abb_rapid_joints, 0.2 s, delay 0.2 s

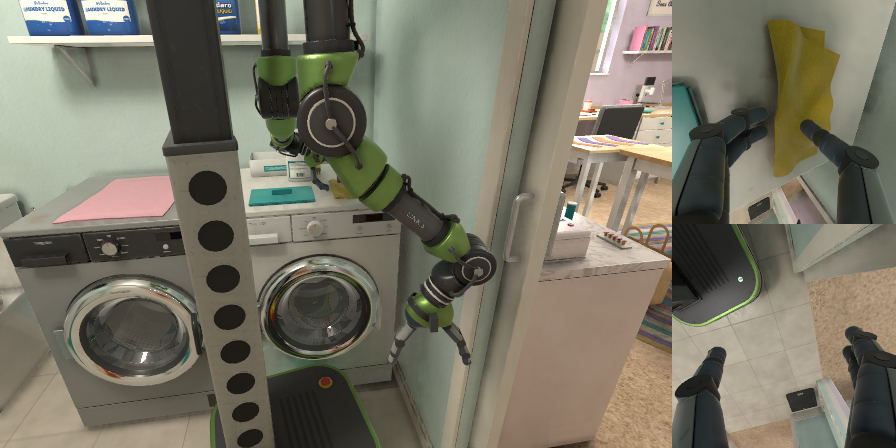R joints 21 -6 57 0 -86 0, 253 -287 731, 7 -3 -100, 94 -34 8, 126, tips 0 -75 146, 12 74 147, -12 74 147. L joints 79 -12 81 68 -85 66, 291 441 885, 46 -8 -88, 85 -26 47, 35, tips 0 27 145, 12 -25 146, -12 -25 147. Torso joints 838. Base. Camera -101 -761 1282, 29 87 -41, 95 -33 -2
T_ROB_R: MoveAbsJ [20.6,-6.0,56.7,-0.5,-86.2,-0.4], vmax, fine, tool0;
T_ROB_R: g_MoveTo 126.1;
T_ROB_R: Set_thumb [0.0,-74.9,145.6];
T_ROB_R: Set_index [11.5,73.7,146.7];
T_ROB_R: Set_middle [-11.5,73.7,146.7];
T_ROB_L: MoveAbsJ [79.5,-12.5,81.3,68.1,-85.4,66.0], vmax, fine, tool0;
T_ROB_L: g_MoveTo 34.8;
T_ROB_L: Set_thumb [0.0,26.6,145.3];
T_ROB_L: Set_index [11.5,-25.5,146.5];
T_ROB_L: Set_middle [-11.5,-25.2,146.5];
Set_torso [837.5];
Set_base [0.0,0.0,0.0];

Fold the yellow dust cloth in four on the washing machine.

T_ROB_R: Set_index [11.5,73.6,146.8];
T_ROB_R: Set_middle [-11.5,73.6,146.8];
T_ROB_L: MoveAbsJ [78.4,-14.6,91.4,60.2,-88.5,73.2], vmax, fine, tool0;
T_ROB_L: Set_thumb [0.0,26.6,145.5];
T_ROB_L: Set_index [11.5,-25.0,146.6];
Set_base [0.2,-0.1,0.0];
